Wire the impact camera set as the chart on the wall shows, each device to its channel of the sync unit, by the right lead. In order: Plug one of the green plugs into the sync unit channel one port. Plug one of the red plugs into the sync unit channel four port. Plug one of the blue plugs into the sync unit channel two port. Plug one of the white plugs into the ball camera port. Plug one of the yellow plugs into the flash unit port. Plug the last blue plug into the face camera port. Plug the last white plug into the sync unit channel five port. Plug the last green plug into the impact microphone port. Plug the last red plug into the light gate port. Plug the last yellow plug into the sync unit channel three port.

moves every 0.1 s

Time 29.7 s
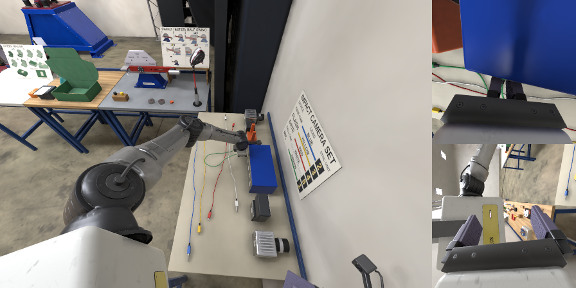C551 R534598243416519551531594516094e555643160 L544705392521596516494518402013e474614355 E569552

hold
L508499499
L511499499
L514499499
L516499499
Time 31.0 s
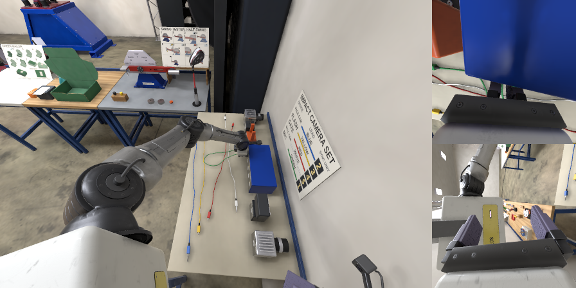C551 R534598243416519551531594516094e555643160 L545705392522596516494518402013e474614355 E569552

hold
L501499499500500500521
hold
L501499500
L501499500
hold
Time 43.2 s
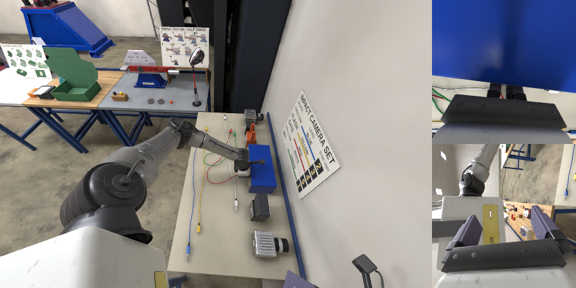C551 R534598243416519551531594516094e555643160 L543705354521598499494501400013e463617356 E569552

L499499500
hold
L500499500
hold
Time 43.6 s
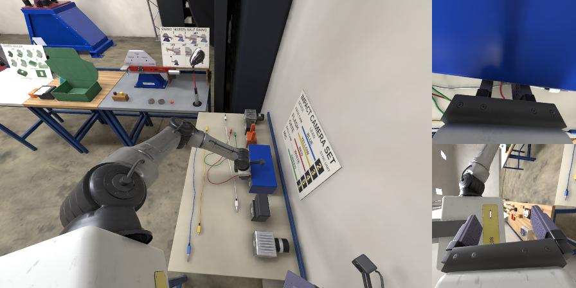C551 R534598243416519551531594516094e555643160 L543705354521598499494501400034e463617356 E569552

hold
hold
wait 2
L494488500500504500500
L487476499500508500500
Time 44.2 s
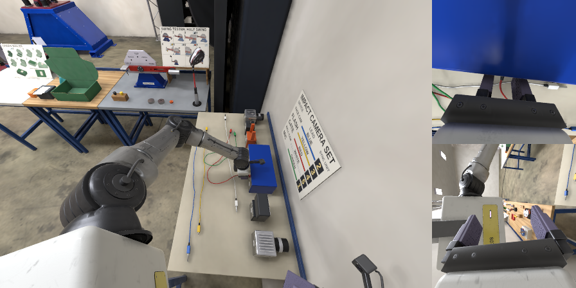C551 R534598243416519551531594516094e555643161 L541701354521598499490501401034e462615357 E569552

L479474491500513500500
L473479479500517500500
L469488467499518501500
L468496461499518501500
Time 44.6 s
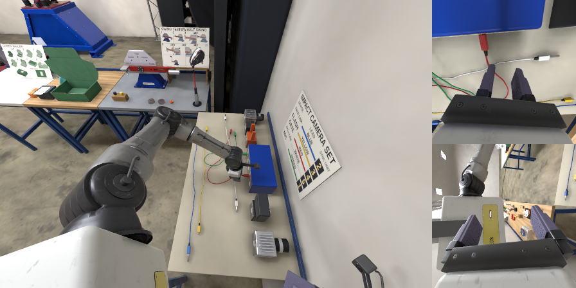C551 R534598243416519551531594516094e555643160 L529694344520598493466501406034e452608361 E569552

L468500458500518500500
L468500458500518500500
L468500458500518500500
L468501458499518500500
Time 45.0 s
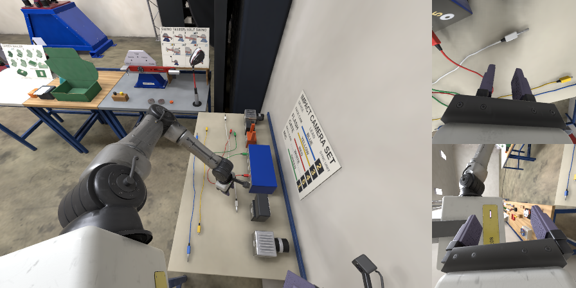C551 R534598243416519551531594516094e555643160 L516694325518598489442501419034e445606361 E569552

L468501458499518501500
L468501459500518501500e495501499
L468501459500518500500
L468501458500518500500
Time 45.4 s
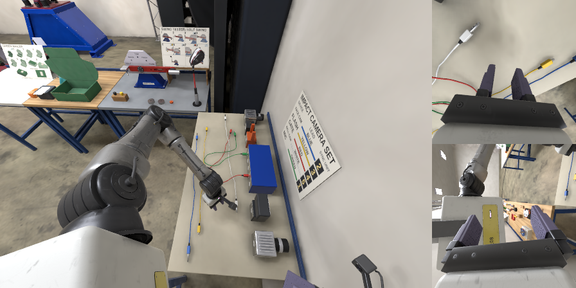C551 R534598243416519551531594516094e555643160 L501694308514598484422501437034e442607361 E569552

L468502458500518500500
L468503458499518500500
L468503459499518501500
L468503459500518501500
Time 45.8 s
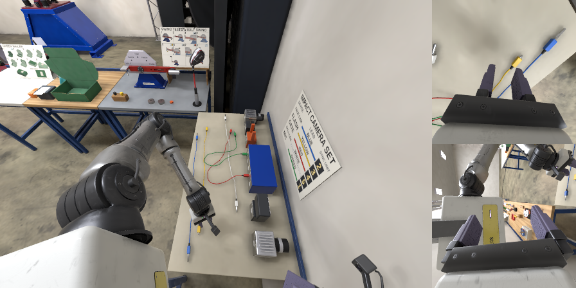C551 R534598243416519551531594516094e555643160 L488695290508598481408500461034e441612358 E569552

L468503459500518500500
L468503459500518500500
L470504462500517500500
L473506466500516500500e505522486
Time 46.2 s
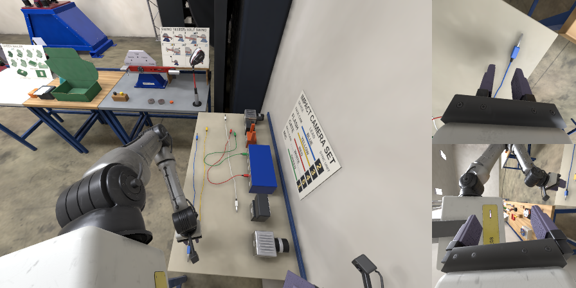C551 R534598243416519551531594516094e555643160 L474697273504598480401501486034e441622353 E569552

L482509478500513500500
L492511490500510500500
L498508498
L500503500
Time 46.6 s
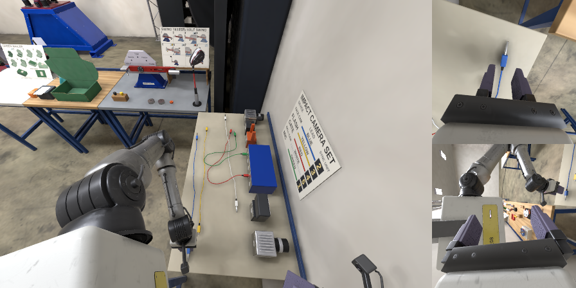C551 R534598243416519551531594516094e555643160 L471700268501598479400501498034e443627349 E569552

hold
hold
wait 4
L501511500500501501500
L501522500
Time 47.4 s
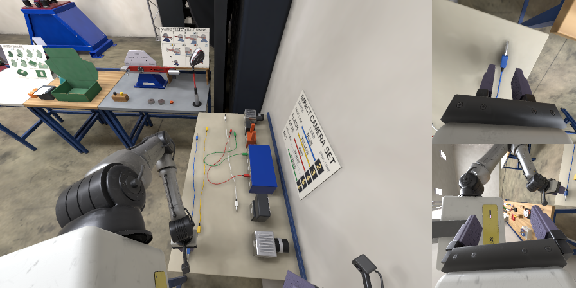C551 R534598243416519551531594516094e555643160 L471704268500598479400500498034e443628349 E569552

L501525499
L500523500500501500500
L499520501
L499516500
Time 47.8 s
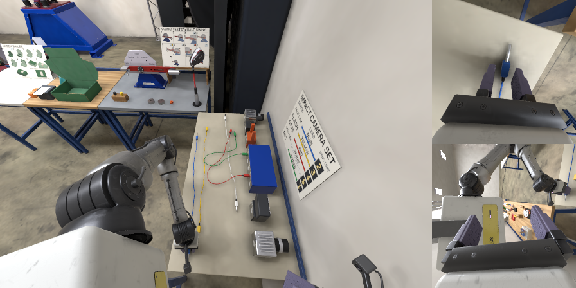C551 R534598243416519551531594516094e555643160 L471713268500598479400500499034e444631346 E569552

L500509500
L500503500
hold
L500500500500500500466
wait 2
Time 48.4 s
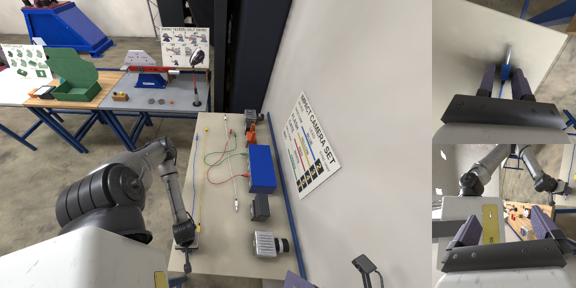C551 R534598243416519551531594516094e555643160 L471715268500598479400500499034e444632345 E569552

hold
hold
hold
hold
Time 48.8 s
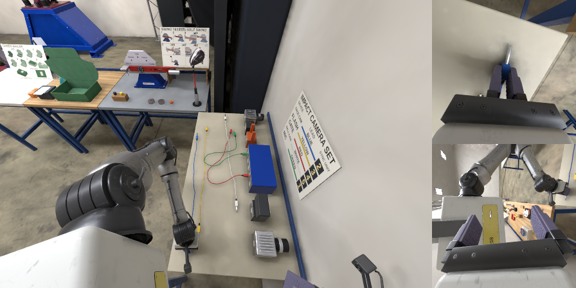C551 R534598243416519551531594516094e555643160 L471715268500598479400500499013e444632345 E569552

hold
hold
hold
L513492499500495500500
L527484498500489500500
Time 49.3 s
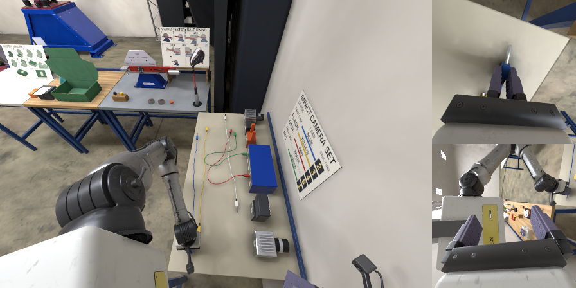C551 R534598243416519551531594516094e555643160 L475712268501598479400500494013e445632346 E569552

L540478497500485500500
L545475498500482500500
L544476505500481500500
L541479514500481500500
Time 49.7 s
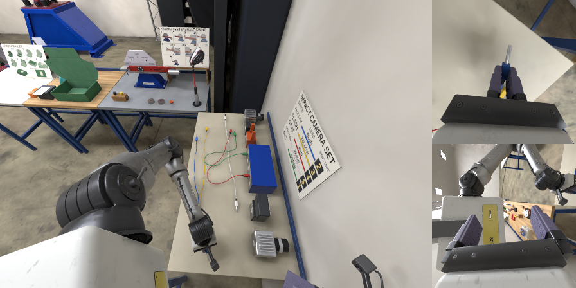C551 R534598243416519551531594516094e555643160 L493702269506598480405500468013e451633345 E569552

L535484528500482500500
L529489539500482500500
L522494548500483500500e494474519
L516498552500485500500e491472519
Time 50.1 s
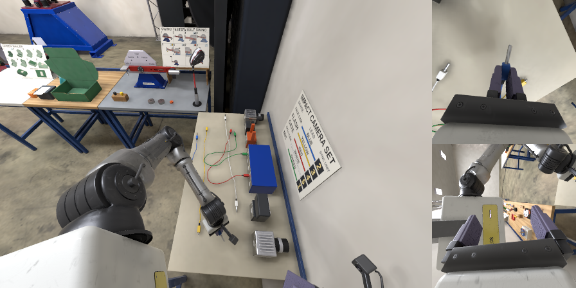C551 R534598243416519551531594516094e555643160 L505698286511598482417499445013e451625351 E569552

L514499554500486499500
L513499554500486499500
L513499554501486500500
L514500554501486500500
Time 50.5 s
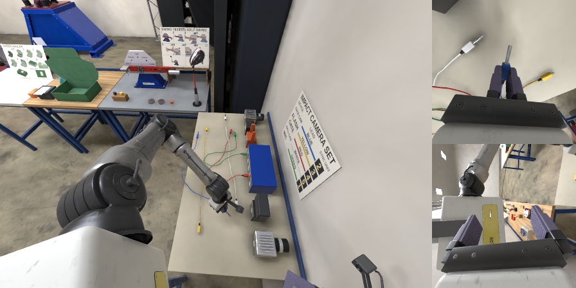C551 R534598243416519551531594516094e555643160 L510698310515598486430500428013e446614358 E569552

L515501554500485500500
L514501554500485500500
L514500553500486500500
L514501554500486500500
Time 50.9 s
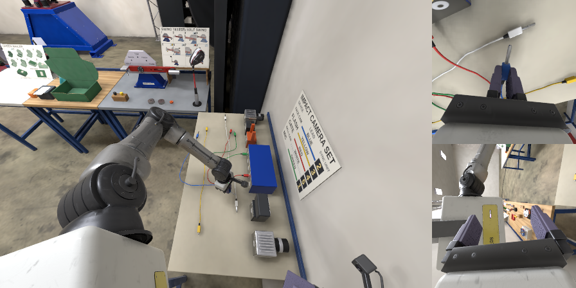C551 R534598243416519551531594516094e555643160 L517698333517598488448499415013e444608360 E569552

L515501554501486500500
L514501553501486500500
L514501553500485500500
L515502554500485500500
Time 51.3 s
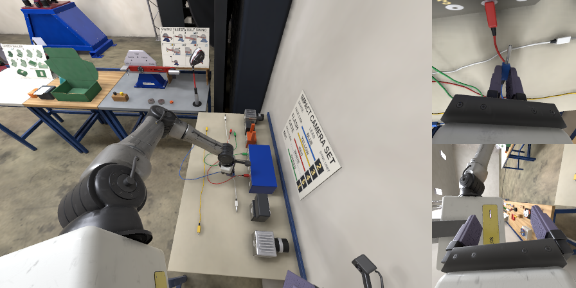C551 R534598243416519551531594516094e555643160 L523699356519598493468499405013e446607361 E569552

L516502553501486499500
L515504551501486500500
L517509542501486500500e523510496
L519514531500488500500
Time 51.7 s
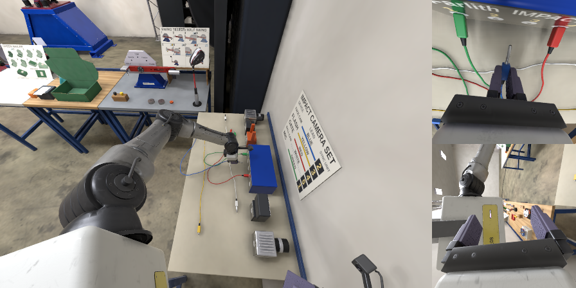C551 R534598243416519551531594516094e555643160 L530702376521598497488500401013e454610360 E569552

L519513517500492500500
L516509506501496500500
L510504501
hold
